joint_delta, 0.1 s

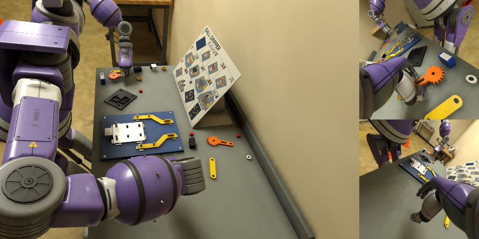R joints 103 92 -103 110 121 -68 -91, 303 -350 938, -1 -3 -100, -10 99 -3, 50, tips 15 14 125, 23 79 126, 7 80 125, -10 40 66. L joints 91 98 -113 119 117 -46 -97, 221 320 860, 0 0 -100, 4 100 0, 7, tips 18 -31 106, 18 -62 108, 6 -45 63, -10 -43 56. Torso joints 475. Base. Camera 212 -702 1575, 22 68 -70, 97 -21 10

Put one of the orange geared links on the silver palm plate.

R500500500499500500499499t500500499i500500500r500500499 L503496516519483490532493t500492496i501510495r500501501
